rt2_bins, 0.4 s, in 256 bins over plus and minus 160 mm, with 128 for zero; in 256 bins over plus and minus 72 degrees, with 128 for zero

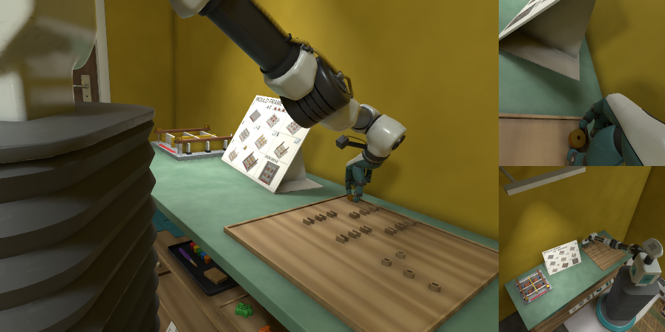R 467 -609 808, 0 1 -100, 99 10 0, 21, tips 15 22 124, 15 72 125, 7 43 74, -10 41 66, -21 39 59. Base. Camera -422 -314 1126, 96 1 -27, 2 -100 5

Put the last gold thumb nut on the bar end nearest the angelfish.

0 128 128 128 128 128 128 209 128 131 128 128 125 128 128 128 128 128 128 128 128 128 128 128 128 128
